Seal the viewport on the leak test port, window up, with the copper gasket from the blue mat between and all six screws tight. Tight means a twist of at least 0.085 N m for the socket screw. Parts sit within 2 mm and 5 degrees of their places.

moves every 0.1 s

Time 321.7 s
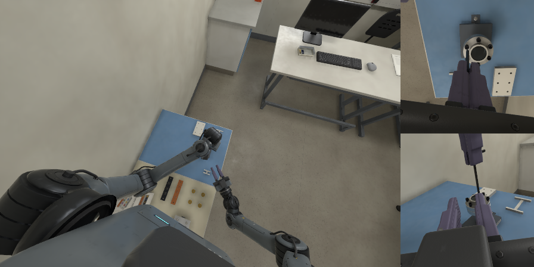C571 R519707270459500591591500541024e576641191 L513701298500600500410500543004e438650249

L501500500500449500500
L501500500500449500500
L500500500500449500500
L500499500500450500500
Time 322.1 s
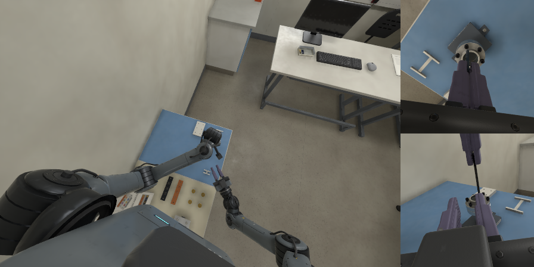C571 R519707270459500591591500541024e576641191 L513701298500600500406500466004e439649252

L500500500500450500500
L501500500500449500500
L501500500500449500500
L500500500500449500500
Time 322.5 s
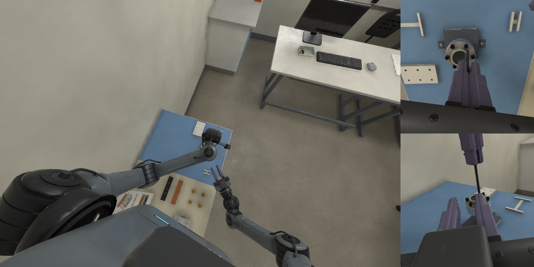C571 R519707270459500591591500541024e576641191 L513701298500600500457500410004e441648256

L500500501500449500500
L500500501500453500500e504497506
L501499500500471500500
hold
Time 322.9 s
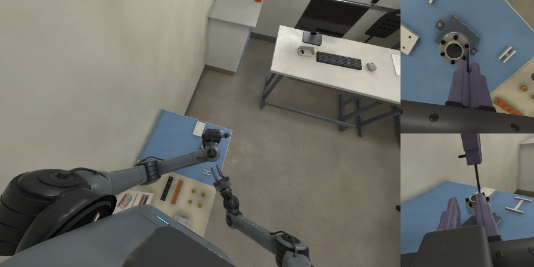C571 R519708270459500591591500541024e576641191 L513701299500600500520500402004e443647259

L500500500500499500500
hold
L500501500
L500507501
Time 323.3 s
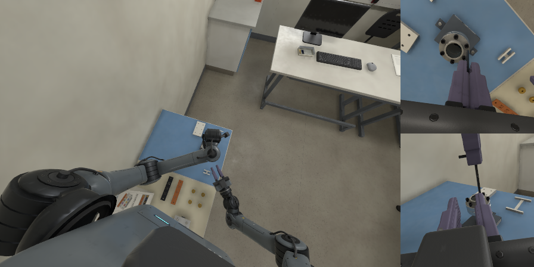C571 R519708270459500591591500541024e576641191 L513702299500600501521500402004e443647259

L500514502500501500500
L500515501
L500512500
L500509500
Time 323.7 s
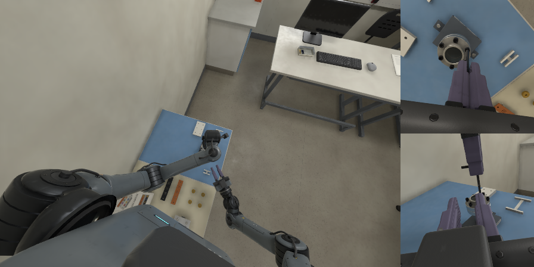C571 R519708270459500591591500541024e576641191 L513708299500600500520500402004e447648252

L500507500
L500504500
hold
hold
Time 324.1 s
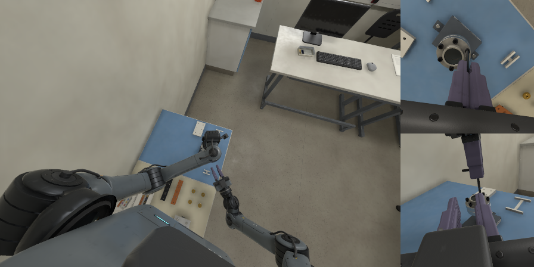C571 R519708270459500591591500541024e576641191 L513709299500600500520500402004e448648250

L500501500500523500500
L500501500500546501500
L500501500500553500500
L500501500500554500500
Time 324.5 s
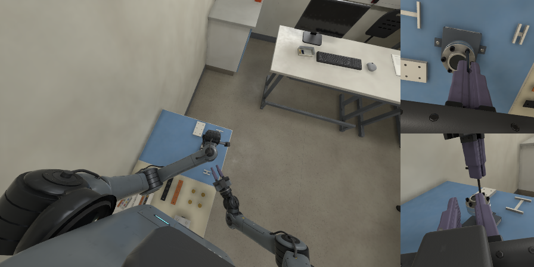C571 R519708270459500591591500541024e576641191 L513709299500600500467500406004e445649250

L499501499500554500500
L499501499500554500500
L499501500500554500500
L500501500500554500500
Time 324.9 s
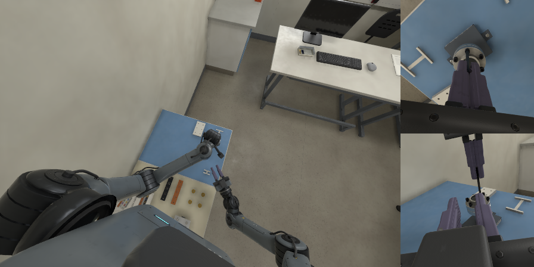C571 R519708270459500591591500541024e576641191 L513709299500600500405500470004e441649248

L499501500500554500500
L499501500501554500500
L499501500501554500500
L499501500500554500500
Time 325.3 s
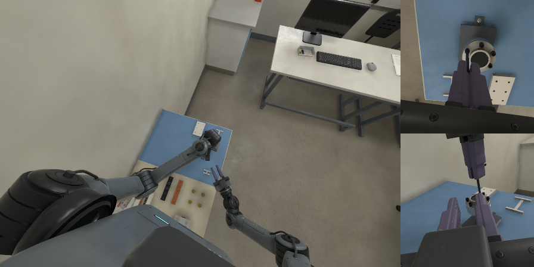C571 R519708270459500591591500541024e576641191 L513709299500600500413500550004e439650246

L499501500500554500500
L499501500500553501500
L499501500500553501500
L499501500500553500500
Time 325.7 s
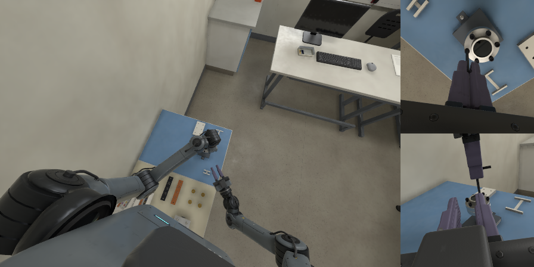C571 R519708270459500591591500541024e576641191 L513709299500600500477500597004e439650247

L499501500500553500500
L499501500500554501500
L499501501500554501500
L499501501500553501500
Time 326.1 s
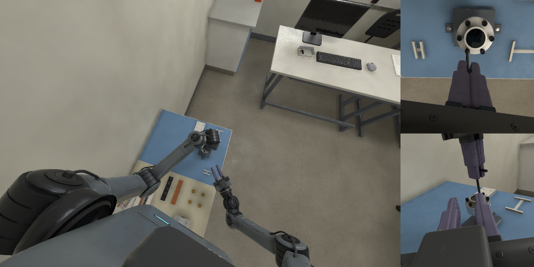C571 R519708270459500591591500541024e576641191 L513709299500600500548500588004e441649248

L499501501500553501500
L499501501500553500500
L500501501501553500500
L500501501501553501500
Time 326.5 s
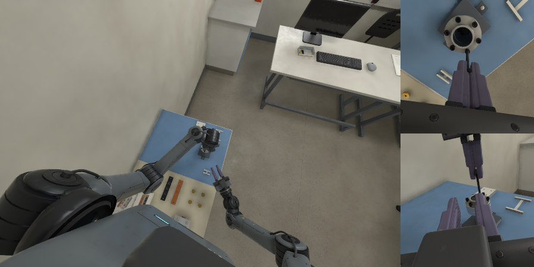C571 R519708270459500591591500541024e576641191 L513709299501600500599499516004e444648252

L500501501500554501500
L500500501500549501500e503498506
L500497500
L499493500501496500500
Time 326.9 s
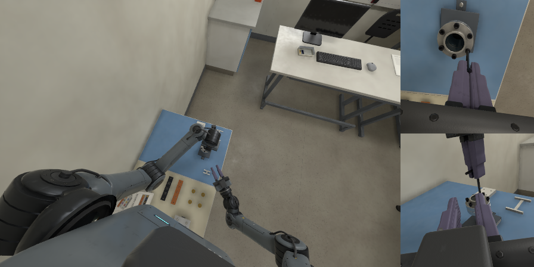C571 R519708270459500591591500541024e576641191 L513709299500600500593500463004e446648254

L499494501500471500500
L500498500500455500500
L500500499500448500500
L500500500501447500500
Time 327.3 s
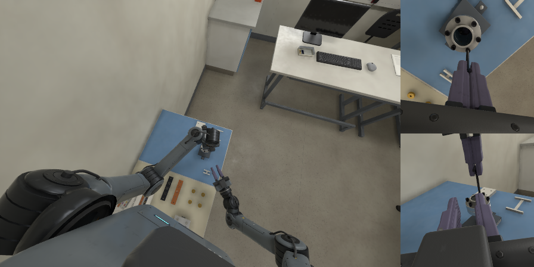C571 R519708270459500591591500541024e576641191 L513708299500600500595500531004e445649249

L500500500501448500500
L500500500500448500500
L500500499500448499500
L500500499501448500500
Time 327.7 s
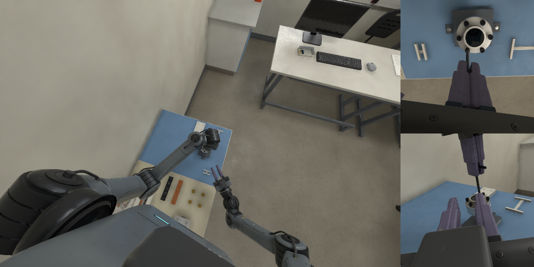C571 R519708270459500591591500541024e576641191 L513708299500600500543500590004e441649247

L500500500501448500500
L500500500500448500500
L500500499500448500500
L500500499500447500500
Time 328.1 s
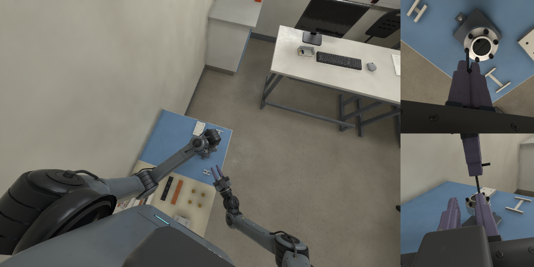C571 R519708270459500591591500541024e576641191 L513708299500600500465500594004e439650246

L501500499500448500500
L501500500500448500500
L501500500501448500500
L500500500501448500500
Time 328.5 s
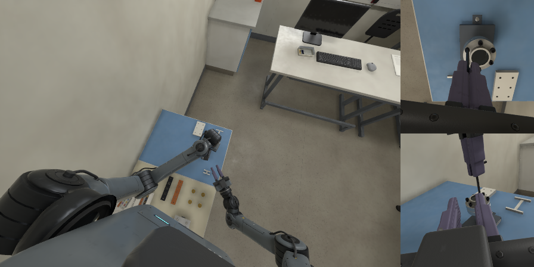C571 R519708270459500591591500541024e576641191 L513708298500600500408500540004e439650247

L500500500500447500500
L501499500500447500500
L502499500500448500500
L501500501500448500500
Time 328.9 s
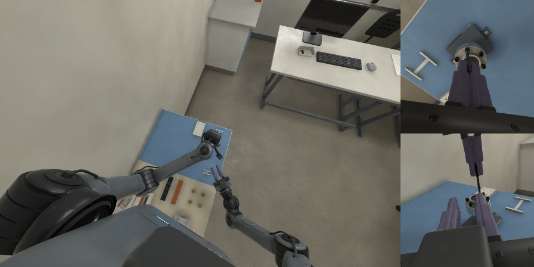C571 R519708270459500591591500541024e576641191 L513707299500600500404500471004e440649249

L500500500500448500500
L500500500500448500500
L500500501500448500500
L501500501500448500500
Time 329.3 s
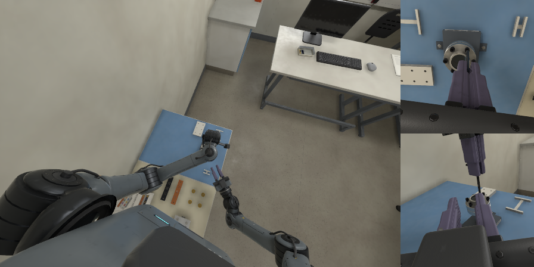C571 R519708270459500591591500541024e576641191 L513708299500600500464500407004e444649250

L501500501500448500500
L500500501500451501500
L499502500500470501500e504499503
L500503500
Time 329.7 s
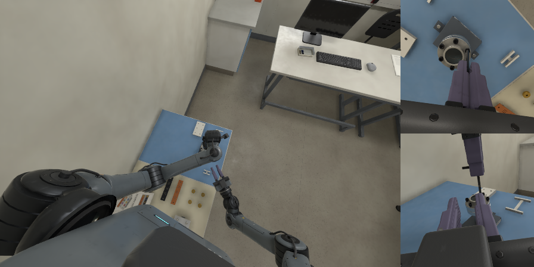C571 R519708271459500591591500541024e576641191 L513708299500600500520500402004e448648252

L499505499500499500500
L500504500
L500503500
hold
hold
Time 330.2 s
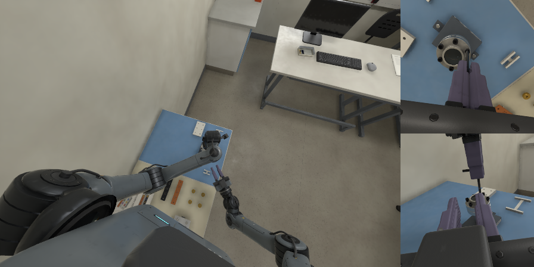C571 R519708270459500591591500541024e576641191 L513709299500600500520500402004e449648251

L500501500500523500500
L500501500500546500500
L500501500500554500500
L500501499500554500500
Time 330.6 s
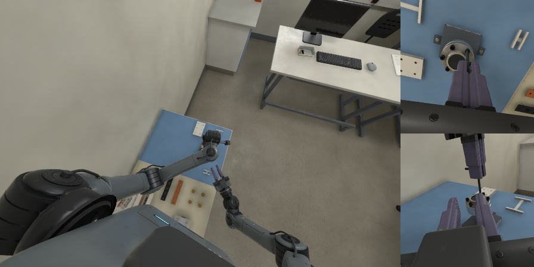C571 R519708270459500591591500541024e576641191 L513709299500600500467500406004e445649250

L499501499500554500500
L499501499500555500500
L499501500500554500500
L499501500500554500500
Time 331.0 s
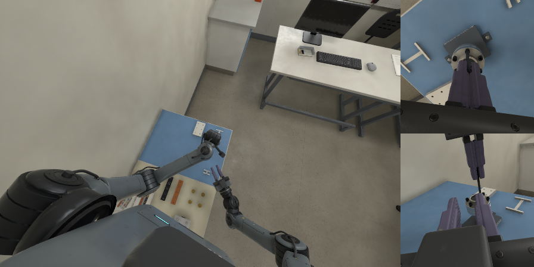C571 R519708270459500591591500541024e576641191 L513709299500600500408500461004e441649248

L499501500500554500500
L499501500500554500500
L499501500500553500500
L499501500500553500500
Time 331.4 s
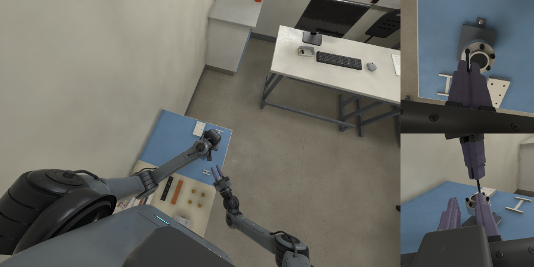C571 R519708270459500591591500541024e576641191 L513709299500600500409500541004e439650246

L499501500500553500500
L499500500500553500500
L499501500501554500500
L499501500500554500500
